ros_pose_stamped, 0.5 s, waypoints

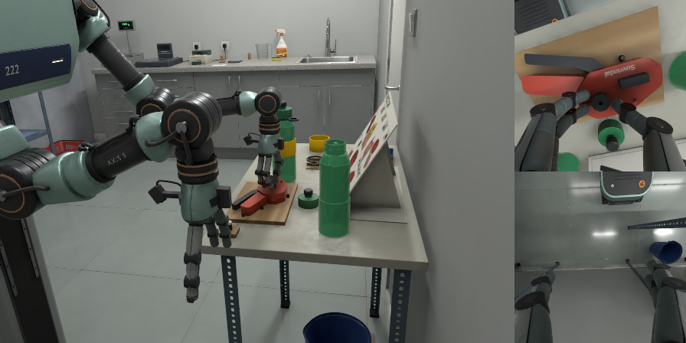R 544 -237 163, 0 0 -100, 0 100 0, 126, tips 0 -75 146, 12 74 147, -12 74 147. L 546 340 70, -1 0 -100, 34 94 0, 30, tips 0 24 145, 12 -23 147, -12 -23 147. Base. Camera 755 -786 536, -20 91 -36, 98 20 -5
right_pose: {position: {x: 0.5442, y: -0.2373, z: 0.1634}, orientation: {x: 0.000, y: -1.000, z: 0.001, w: 0.001}}
right_gripper: {position: 0.1261}
right_thumb: {thumb_x: 0.0000, thumb_y: -0.0749, thumb_z: 0.1456}
right_index: {index_x: 0.0115, index_y: 0.0736, index_z: 0.1467}
right_middle: {middle_x: -0.0115, middle_y: 0.0736, middle_z: 0.1467}
left_pose: {position: {x: 0.5460, y: 0.3404, z: 0.0697}, orientation: {x: -0.174, y: -0.985, z: 0.000, w: 0.003}}
left_gripper: {position: 0.0300}
left_thumb: {thumb_x: 0.0000, thumb_y: 0.0242, thumb_z: 0.1455}
left_index: {index_x: 0.0115, index_y: -0.0230, index_z: 0.1468}
left_middle: {middle_x: -0.0115, middle_y: -0.0229, middle_z: 0.1465}
base: {forward: 0.0000, left: 0.0000, turn_left: 0.000}

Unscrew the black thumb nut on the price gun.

right_pose: {position: {x: 0.5443, y: -0.2373, z: 0.1633}, orientation: {x: 0.000, y: -1.000, z: 0.001, w: 0.001}}
left_pose: {position: {x: 0.5458, y: 0.3409, z: 0.0696}, orientation: {x: -0.524, y: -0.852, z: 0.000, w: 0.003}}
left_gripper: {position: 0.0303}
left_thumb: {thumb_x: 0.0000, thumb_y: 0.0244, thumb_z: 0.1453}
left_index: {index_x: 0.0115, index_y: -0.0225, index_z: 0.1467}
left_middle: {middle_x: -0.0115, middle_y: -0.0222, middle_z: 0.1464}
